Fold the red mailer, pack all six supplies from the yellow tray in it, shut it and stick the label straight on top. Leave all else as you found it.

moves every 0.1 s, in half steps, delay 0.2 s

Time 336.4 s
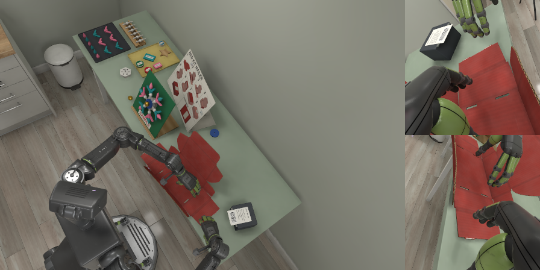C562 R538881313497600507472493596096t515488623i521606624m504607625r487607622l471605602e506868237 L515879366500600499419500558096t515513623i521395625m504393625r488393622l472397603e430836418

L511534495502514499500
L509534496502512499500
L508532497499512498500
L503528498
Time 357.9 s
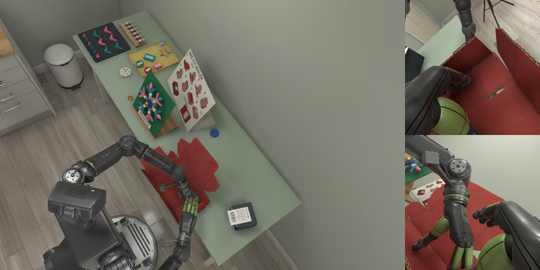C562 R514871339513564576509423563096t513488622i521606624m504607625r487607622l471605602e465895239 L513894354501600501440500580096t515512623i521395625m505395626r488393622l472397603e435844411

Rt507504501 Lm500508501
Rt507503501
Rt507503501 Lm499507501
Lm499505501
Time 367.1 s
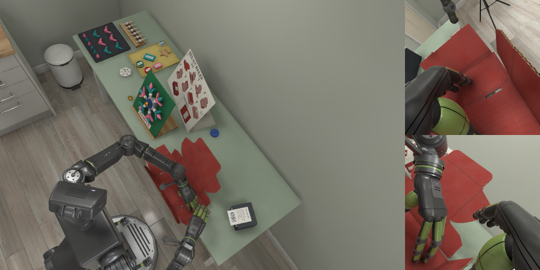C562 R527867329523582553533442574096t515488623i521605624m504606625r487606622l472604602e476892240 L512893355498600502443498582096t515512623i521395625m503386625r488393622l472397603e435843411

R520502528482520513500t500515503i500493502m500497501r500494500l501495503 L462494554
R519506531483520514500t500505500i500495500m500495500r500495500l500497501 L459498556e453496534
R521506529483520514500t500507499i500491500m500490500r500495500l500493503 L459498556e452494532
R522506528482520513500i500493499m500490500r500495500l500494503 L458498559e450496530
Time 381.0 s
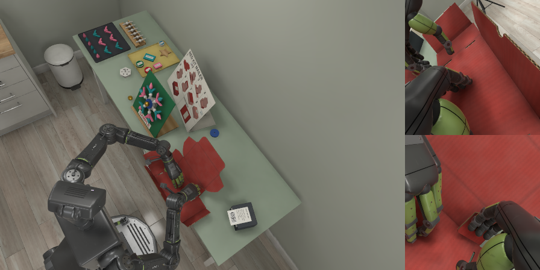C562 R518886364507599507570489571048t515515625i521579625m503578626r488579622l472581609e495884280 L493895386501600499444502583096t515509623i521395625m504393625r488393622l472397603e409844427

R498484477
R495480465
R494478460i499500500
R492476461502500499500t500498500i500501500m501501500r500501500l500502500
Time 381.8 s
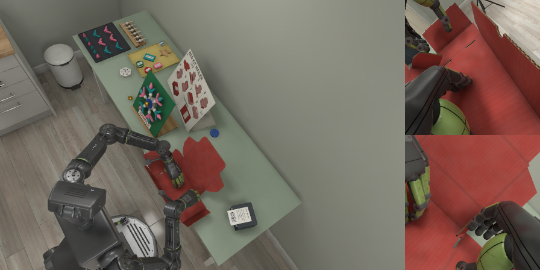C562 R517878352510599509570486570051t515514625i521580625m504579626r488580622l472582609e497884274 L493895386501600498444502583096t516509623i521395625m504393625r488393622l472397603e409844427

R491474463508496494500 Lt500499500
R488482472507486495500t500495500i500505500m500505500r500505500l500504500
R484490482507478495500t500495500i500504500m500505500r500505500l500504499
R485494489508472497500t500495500i500505500m500505500r500505500l501502500
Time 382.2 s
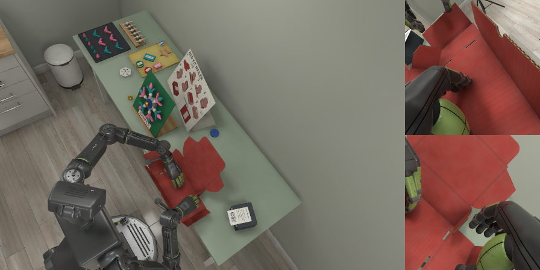C562 R515872343515598516568478570060t515509625i521585625m504584626r488585622l472587609e497884266 L493895386502600498444502583096t516509623i521395625m504394625r488393622l472397603e409844427

R483496490506470498500t500494500i500505500m500506500r500506500l501503499
R481494491506470498500t500494500i500505500m500505500r500505500l500504499
R483496493508470497500t500494500i500506500m500506500r500506500l500506498
R483498493508470497500t500494500i500506500m500506500r500506500l499507497
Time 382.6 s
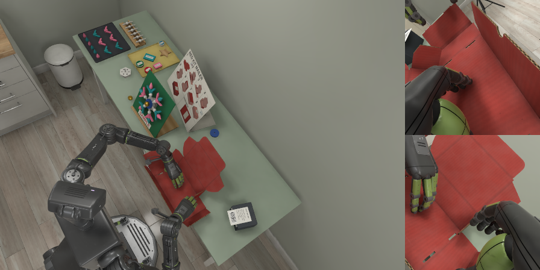C562 R511871341513596523551473582073t515503625i521591626m504591626r488592622l473591609e496884257 L493895386502600498444502583096t516509623i521395625m504394625r488393622l472397603e409844427

R480496492506470498500t500494500i500506500m500506500r500506500l499507497
R480494492506470498500t500494500i500505500m500506500r500506500l499507497
R483494493508470497500t500495499i500505500m500506500r500506500l500507497
R484496492508470497500t501495499i500505499m500506500r500506500l500505497 Lm498507502
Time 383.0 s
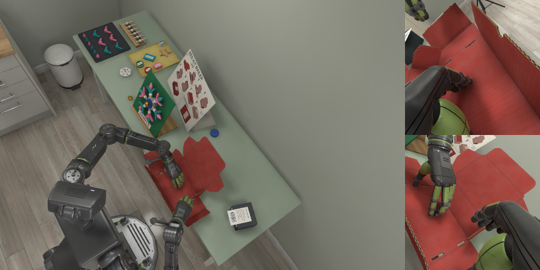C562 R507870340509595531531468590089t515495625i521599626m504599626r488599622l472597606e495884249 L493895386502600499444502583096t516509623i521395625m504394625r488393622l472397603e409844427

R483502493506474498500t501496499i500504499m500505500l500504498
R483508493504478499500
R483522493502486499500r500501500
R484532494
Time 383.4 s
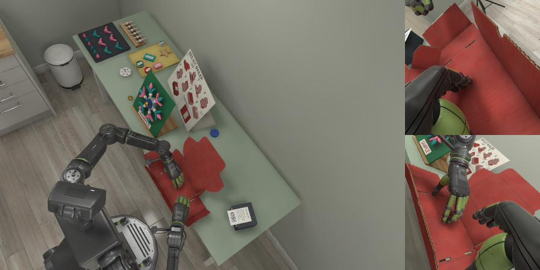C562 R503870338504593537511463592096t515489623i521605624m504606626r487606622l472604602e494882241 L493895386502600499444502583096t515509623i521395625m504394625r488393622l472397603e409844427

R485532496
R489524495
R493512497
hold
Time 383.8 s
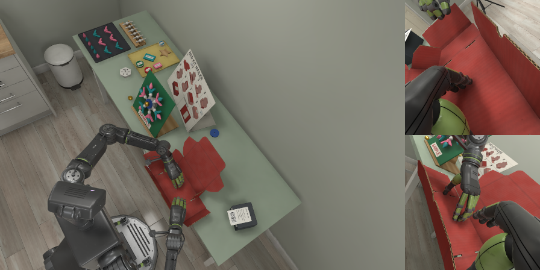C562 R499876337503593537507463592096t516488623i521606624m504606626r487607622l472605602e489883236 L493895386502600499444502583096t515508623i521395625m504394625r488393622l472397603e409844426

hold
Lm499506502
hold
hold
R501500502
R501500504
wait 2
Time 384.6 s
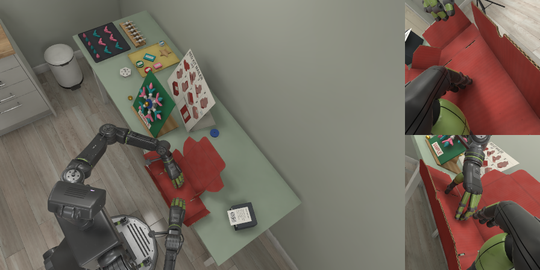C562 R499877337503593537507463592096t516488623i521606624m504606626r487607622l472605602e488884235 L493895386502600499444502583096t515508623i521395625m504394625r488393622l472397603e409844427

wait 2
Lm500506502
hold
R504504502
R505510504503502500500
R509516509503504500500
R514520510504506499500
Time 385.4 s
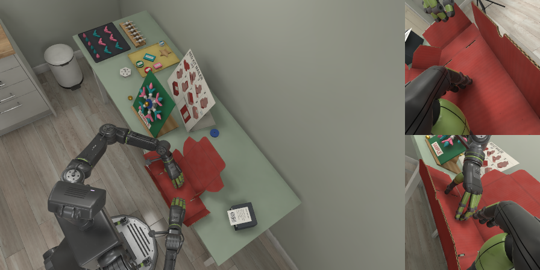C562 R499877337503593537507463593096t516488623i521606624m504606626r487607622l472605602e488884236 L493895386502600499444502583096t516508623i521395625m504394625r488393622l472397603e409844427

R519516509504510499500
R520506508506514498500
R523500508506514498500 Lm499506502
R524500510506514498500t499501500
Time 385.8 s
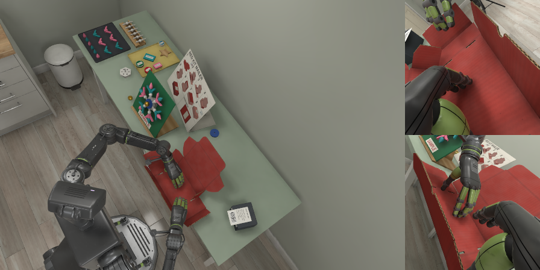C562 R502881339505592540512460591096t516488623i521606624m504606626r487607622l472605602e485886235 L493895386502600499444502583096t516508623i521395625m504394625r488393622l472397603e409844427

R525498511509516499500
R526498513509516499500
R526498513508518497500
R526496516508522497500t499500500
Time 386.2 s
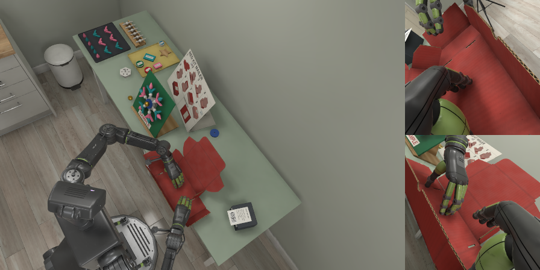C562 R507881341511589544521455587096t516488623i521606624m504606626r487607622l472605602e481889237 L493895386502600499444502583096t516508623i521395625m504394625r488393622l472397603e409844426

R523496518506524498500
R521496519505524497500 Lt501500500m499505502
R519496523503526498500t499503501
R519498526502526499500
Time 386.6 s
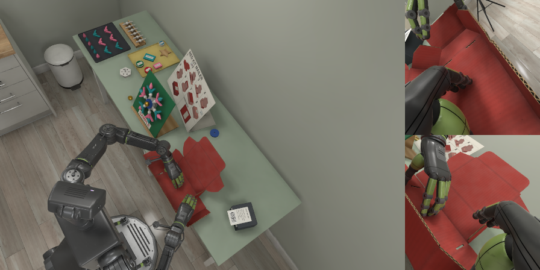C562 R513880344519587546534450580096t515486622i521606624m504606626r487607622l472605602e477893243 L493895386502600499444502583096t516508623i521395625m504394625r488393622l472397603e409844426

R515498531502526499500t500504501
R509498533502526499500
R502498533499524498500e483508556
R494496533497522500500t501503501e501500546
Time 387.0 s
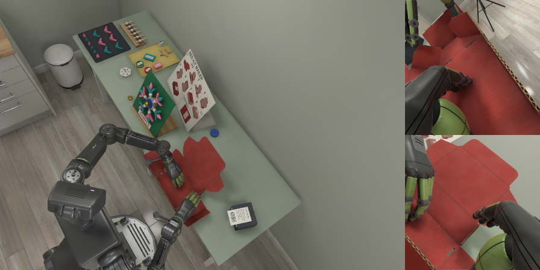C562 R517880350528586543548449571096t514487622i521606624m504606626r487607622l472605602e471897256 L493895386502600499444502583096t516508623i521395625m504394625r488393622l472397603e409844426

R489494533498520501500t502503501e508498539
R484496529500516503500t502503501e508498536 Lm498506502
R482498523498512501500e506498530 Lt499500500
R479498519498510501500t502502500e504498527
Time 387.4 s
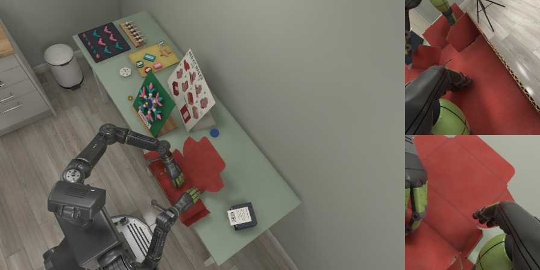C562 R516879357535586537559449563096t514489623i521606624m504606626r487607622l472605602e470898267 L493895386502600499444502583096t516508623i521395625m504393625r488393622l472397603e409844426

R479498515498508501500e504496519
R478498511498504501500t502501500e505496514
R479498505498502501500e506498508
R478500501500502503500t502500500e507498503 Lm499506502
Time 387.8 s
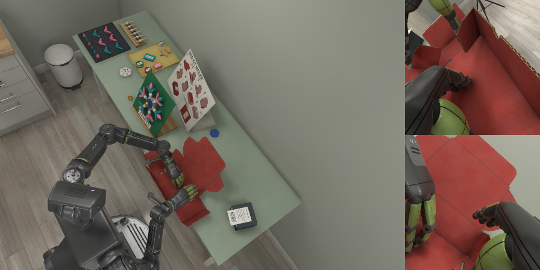C562 R512879361537587533564450558096t515492623i521606624m504606626r487607622l472605602e471898272 L493895386502600498444502583096t516508623i521395625m504393625r488393622l472397603e409844427

R477500499500500503500e507496500
R479500498e507496500
R482500498498500501500e509496499
R486500498e512496499
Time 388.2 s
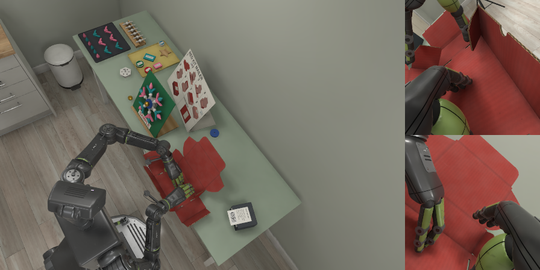C562 R507879362536588532566452558096t516493623i521606624m504606626r487607622l472605602e472897273 L493895386502600499444502583096t516508623i521395625m504393625r488393622l472397603e409844427

R490500497e509496499
hold
Rt500499500
hold
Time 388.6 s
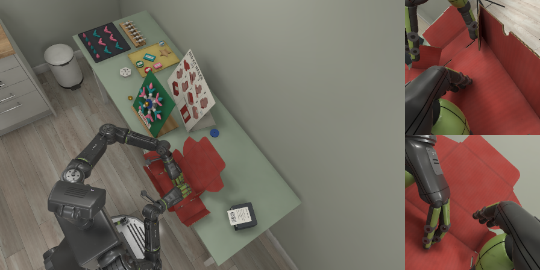C562 R504879361536588531566452558096t517493623i521606624m504606626r487607622l472605602e474897272 L493895386502600498444502583096t515508623i521395625m504393625r488393622l472397603e409844426

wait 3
Rt499499500 Lm499507502
hold
R500500497 Lt500499500
hold
Rt500499499
hold
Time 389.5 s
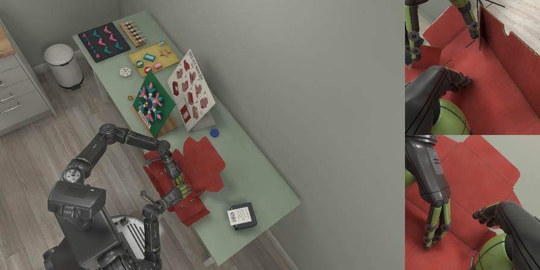C562 R504879361536588531566452558096t516493624i521606624m504606626r487607622l472605602e474896272 L493895386502600498444502583096t515508623i521395625m504393625r488393622l472397603e409844426

hold
hold
Rt500499500
hold
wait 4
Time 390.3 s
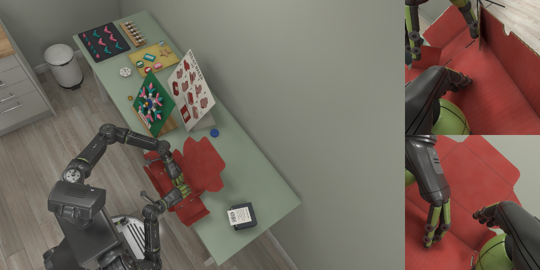C562 R504879361536588531566453558096t515493623i521606624m504606626r487607622l472605602e474897272 L493895386502600498444502583096t516508623i521395625m504393625r488393622l472397603e409844426

hold
Lt501500501
Rt501499500
hold
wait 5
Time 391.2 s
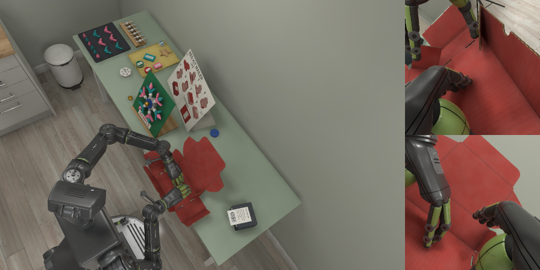C562 R504879361536588531566452558096t516493624i521606624m504606626r487607622l472605602e474897272 L493895386502600499444502583096t516508624i521395625m504394625r488393622l472397603e409844426

hold
Lt500500499
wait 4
Lt499500501
hold
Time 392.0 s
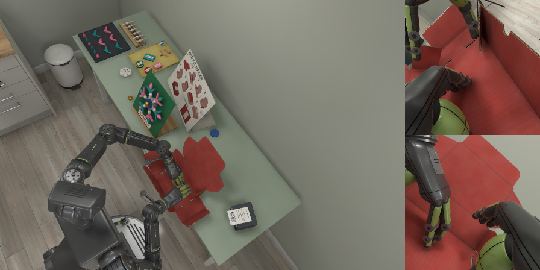C562 R504879361536588531566452558096t516493624i521606624m504606626r487607622l472605602e474897272 L493895386502600498444502583096t516508623i521395625m504394625r488393622l472397603e409844426

hold
hold
hold
hold
hold
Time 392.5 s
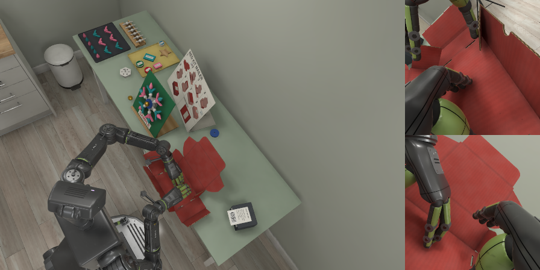C562 R504879361536588531566452558096t516493624i521606624m504606626r487607622l472605602e474897272 L493895386501600499444502583096t515508624i521395625m504394625r488393622l472397603e409844426

hold
hold
hold
Rt500499500
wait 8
Lt500500499
hold
hold
Lt500499501
hold
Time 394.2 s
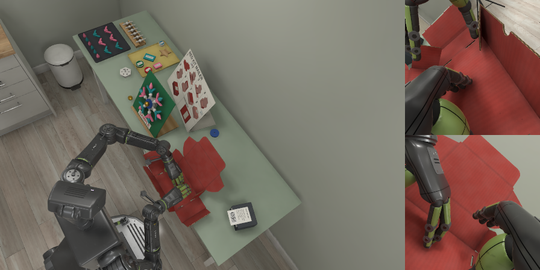C562 R504879361536588531566452558096t516493624i521606624m504606626r487607622l472605602e474897272 L493895386502600499444502583096t516508623i521395625m504394625r488393622l472397603e409844427

hold
hold
Lt500500499
hold
hold
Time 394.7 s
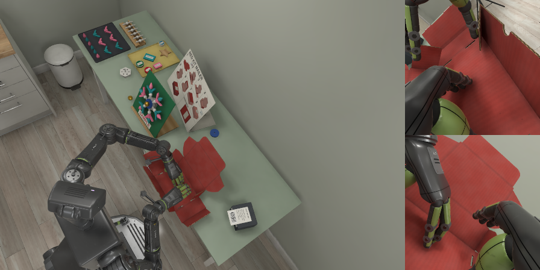C562 R504879361536588531566452558096t516493624i521606624m504606626r487607622l472605602e474897272 L493895386501600499444502583096t516508624i521395625m504394625r488393622l472397603e409844426

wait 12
Rt500499499
hold
hold
Rt500501500
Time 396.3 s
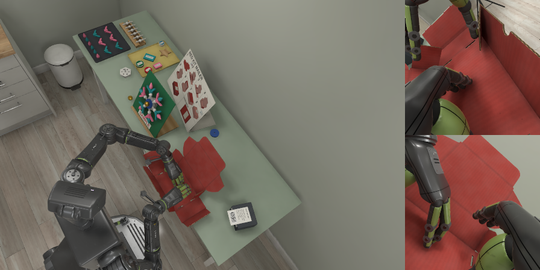C562 R504879361536588531566452558096t516493624i521606624m504606626r487607622l472605602e474897272 L493895386502600498444502583096t516508623i521395625m504394625r488393622l472397603e409844426

hold
Rt500500501
hold
Rt501499500
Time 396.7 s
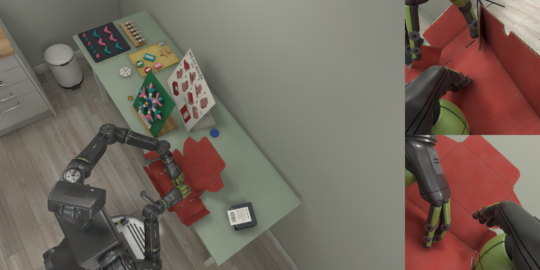C562 R504879361536588531566453558096t515493623i521606624m504606626r487607622l472605602e474897272 L493895386502600498444502583096t516508623i521395625m504394625r488393622l472397603e409844426

hold
hold
Rt501498499 Lt501500500
Lm499507501
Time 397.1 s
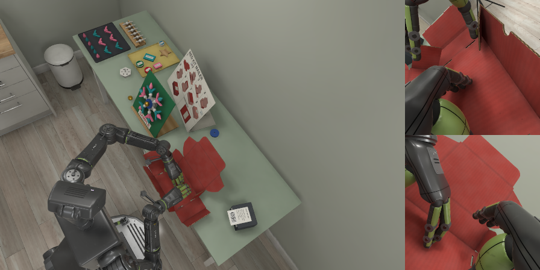C562 R504879361536588531566452558096t515494624i521606624m504606626r487607622l472605602e474897272 L493895386502600498444502583096t516508623i521395625m504394625r488393622l472397603e409844426

hold
Rt501500500
Rt500500501
hold
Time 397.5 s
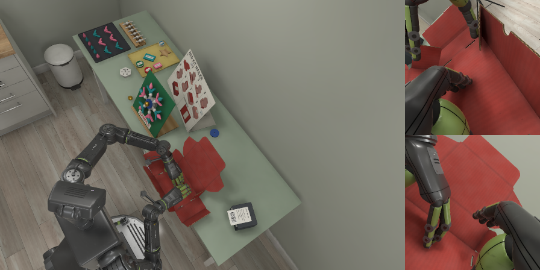C562 R504879361536588531566452558096t516493623i521606624m504606626r487607622l472605602e474897272 L493895386501600499444502583096t516509623i521395625m504394625r488393622l472397603e409844426

Lm499507503
Rt500499499
hold
Lt499502501
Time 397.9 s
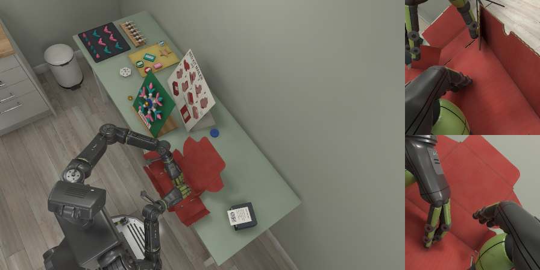C562 R504879361536588531566453558096t516493624i521606624m504606626r487607622l472605602e474897272 L493895386501600499444502583096t516509623i521395625m504394624r488393622l472397603e409844426

Rt500499500
Lt499503499
R503498500
R510494497500498500500e518494494
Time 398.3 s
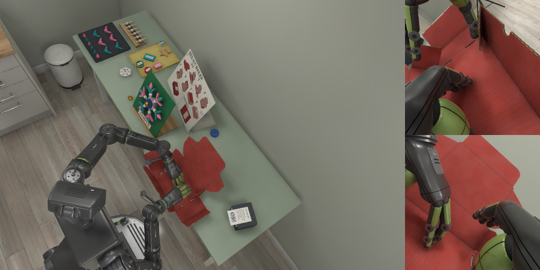C562 R504879361536588531566452558096t516493623i521606624m504606626r487607622l472605602e474897272 L493895386501600499444502583096t516510624i521395625m504394625r488393622l472397603e409844426

R518490494500496500500e531488488 Lt500501500
R527484490502494499500e534486483 Lt500501500
R534482488502492499500t500499499
R537478486502488499500t500496500 Lt500501500
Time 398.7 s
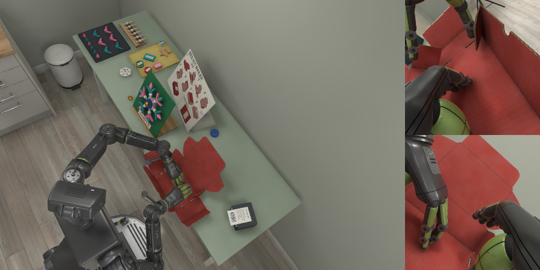C562 R505878361535588532565452559096t516493624i521606624m504606626r487607622l472605602e478895271 L493895386502600498444502583096t515511622i521395625m504393625r488393622l472397603e409844426

R534472486502482499500t500495500
R527464483502478499500
R522458479503474498500t500499500
R515462472505470497500
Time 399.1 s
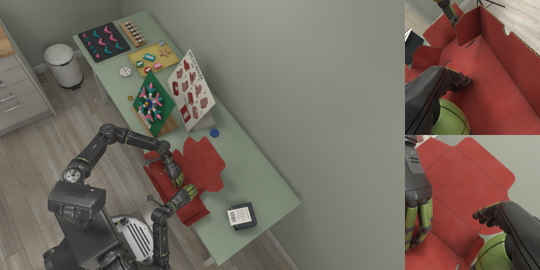C562 R513874358533587536559451565096t515489623i521606624m504606626r487607622l472605602e485892266 L493895386502600498444502583096t515512623i521395625m504394625r488393622l472397603e409844426

R508472463508470497500 Lm499506502
R500488451512472496500
R491498443514474495500 Lt500499500
R486502439515476494500
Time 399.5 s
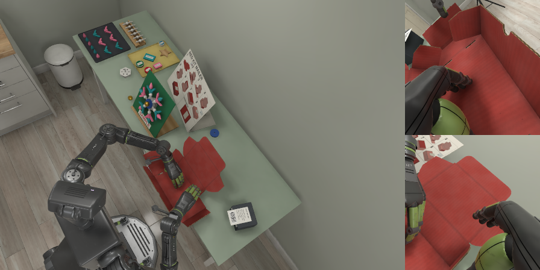C562 R516866353527585545543448574096t515488623i521606624m504606626r487607622l472605602e494885254 L493895386502600498444502583096t515512623i521395625m504394625r488393622l472397603e409844426

R483506441517478493500 Lt500499500
R482518447517488493500 Lt500498500
R481532452517498493500
R480546458517508493500 Lt500497500
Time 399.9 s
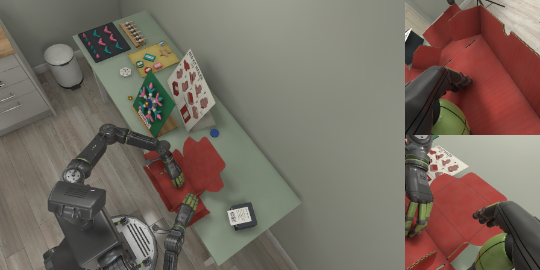C562 R513866340521578559526438574096t515488623i521606624m504606626r487607622l472605602e489878227 L493895386502600498444502583096t515512623i521395625m504394625r488393622l472397603e409844426

R481554462517514493500
R482554471515516494500 Lt500498501
R486552480514516495500 Lt500498501
R491550491511514495500 Lt500500501
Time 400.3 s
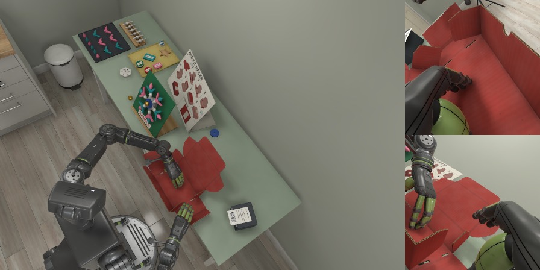C562 R509874331528568567525427564096t515488623i521606624m504606626r487607622l472605602e469878213 L493895386502600499444502583096t515509623i521395625m504394625r488393622l472397603e409844427

R496550501509512496500
R501548504508512497500 Lt500500499
R503544508508510497500 Lt501500499
R506532513503508498500
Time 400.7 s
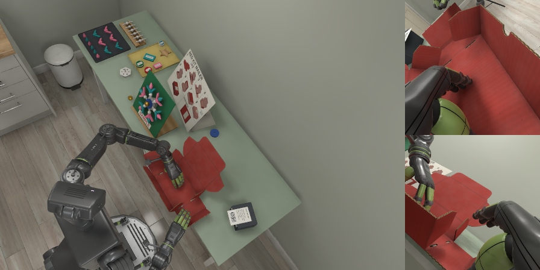C562 R507885328537561570528420554096t515488623i521606624m504606626r487607622l472605602e450883214 L493894386502600499444502583096t515508624i521395625m504394625r488393622l472397603e409844426

R510520515502504499500
R514508520 Lt500503500
R518502522 Lt500504500
R518500522
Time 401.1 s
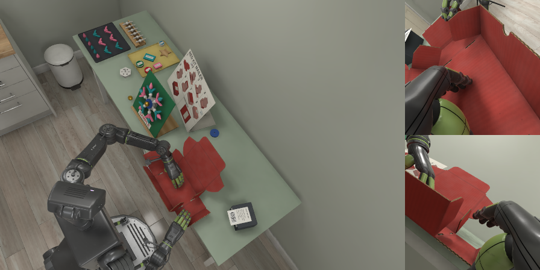C562 R508892330543557570530418549096t515488623i521606624m504606626r487607622l472605602e444887219 L493895386502600499444502583096t516508623i521395625m504394625r488393622l472397603e409844426

R516498523
R516500523 Lt500501500m500505502
R516500523
R513498518
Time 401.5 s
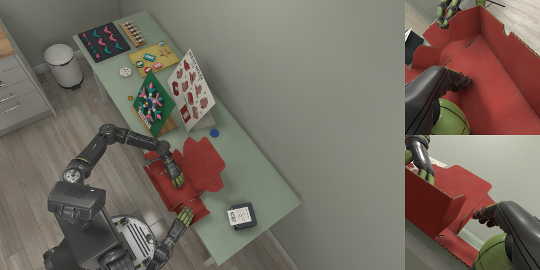C562 R511892335543557570530418549096t515488623i521606624m504606626r487607622l472605602e447890224 L493895386502600499444502583096t516512623i521395625m504394625r488393622l472397603e409844426

R509498513
Lt499500500
R503498505
Rt500503501
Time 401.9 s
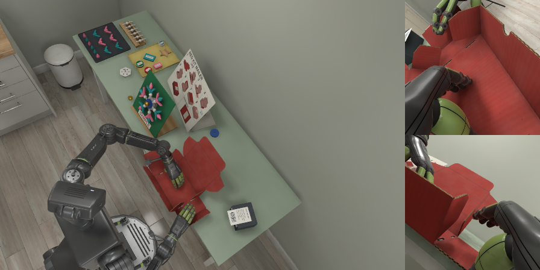C562 R514892339543557570530418549096t515486622i521606624m504606626r487607622l472605602e450892228 L493895386502600499444502583096t515513623i521395625m504394625r488393622l472397603e409844426

hold
Rt499504502
R503496500 Lt500499500
R504492499t500505502
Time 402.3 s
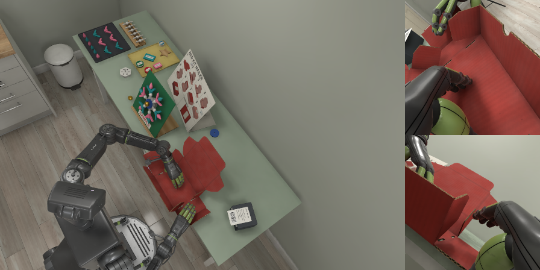C562 R514892339543557570530418549096t515486622i521606624m504606626r487607622l472605602e450893228 L493895386502600499444502583096t515513623i521395625m504394625r488393622l472397603e409844426

R504486499502498499500t500506502 Lm501505502
R504482499502496499500
R505480497500496500500t500505502 Lt500499500
R504480495500496500500
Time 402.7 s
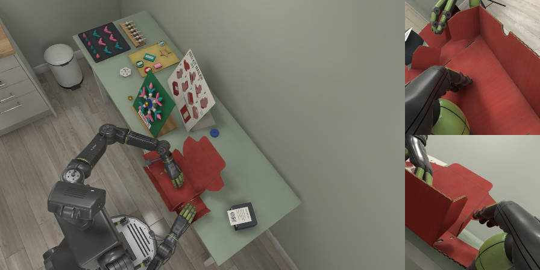C562 R514891338542557570529418549096t515487622i521606624m504606626r487607622l472605602e451892227 L493895386502600499444502583096t515512623i521395625m503393625r488393622l472397603e409844427

R504478495500494500500 Lt500499500m502506502
R503478498500494500500t498504501 Lt500498500
R502478503500492500500
R502476506500488500500t497504501 Lt500498500
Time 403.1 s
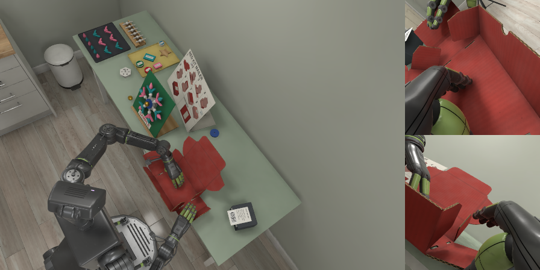C562 R515888338540557572528418550096t517489623i521606624m504606626r487607622l472605602e455890225 L493895387502600499444502583096t515511623i521395625m503393625r488393622l472397603e409844427

R500474507497486500500 Lt500497501
R500472507497484500500
R500472510498484501500
R500474510498484501500 Lm503507501
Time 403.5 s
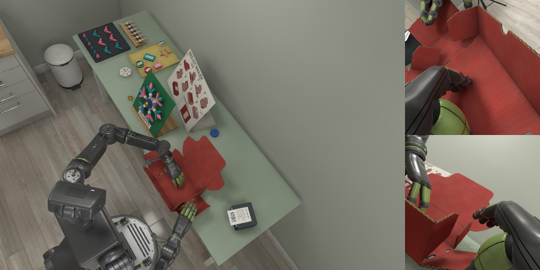C562 R515884339534558574524418553096t516488623i521606624m504606626r487607622l472605602e464887222 L493895387502600499443502582096t515509623i521395625m503393625r488393622l472397603e409844427

R500474510498484501500t497505501 Lt500499500
R500474510498482501500 Lm504508502
R500476514497478500500
R500480517497476500500 Lm504509502
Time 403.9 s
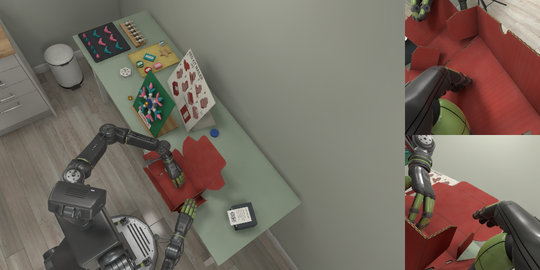C562 R514879341525559577519419556096t515488623i521606624m504606626r487607622l472605602e477880219 L493895387502600499443502582096t515509623i521395625m503392625r488393622l472397603e409844427

R501484519498476501500t501502501
R501488522498476501500t502501501
R502490520498476501500 Lt500499500
R504490519500476500500t502502501 Lm504509503
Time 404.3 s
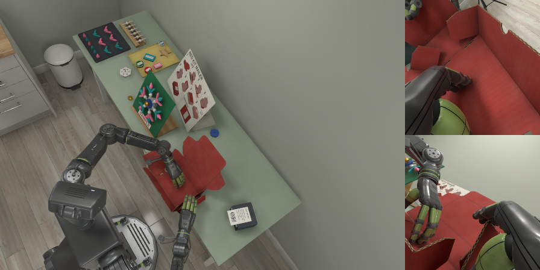C562 R514875344512560579509420560096t512489623i521606624m504606626r487607622l472605602e495865218 L493895387502600499443502582096t516509623i521395625m503393625r488393622l472397603e409844427

R502490520500476500500t502502501e555434532
R501488522500474500500t502503501e545448536
R496490522498470501500e542454541
R496490522497468500500
